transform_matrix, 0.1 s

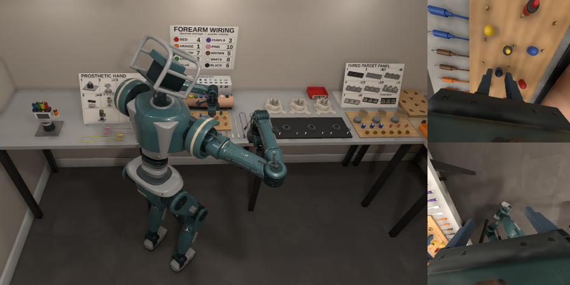R 290 -343 1022, 0 0 -100, -71 -70 0, 110. L 515 71 843, 0 0 -100, 78 62 0, 28. Base. Camera -728 -755 2120, 60 38 -71, 59 -81 6
right matrix: 0.702 -0.712 0.000 0.290 -0.712 -0.702 -0.002 -0.343 0.001 0.001 -1.000 1.022; gripper: 0.110
left matrix: -0.624 0.781 0.005 0.515 0.781 0.624 0.002 0.071 -0.001 0.005 -1.000 0.843; gripper: 0.028
base: 0.000 0.000 0.000

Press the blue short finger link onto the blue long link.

left matrix: -0.625 0.781 0.006 0.515 0.781 0.625 0.002 0.071 -0.002 0.006 -1.000 0.838
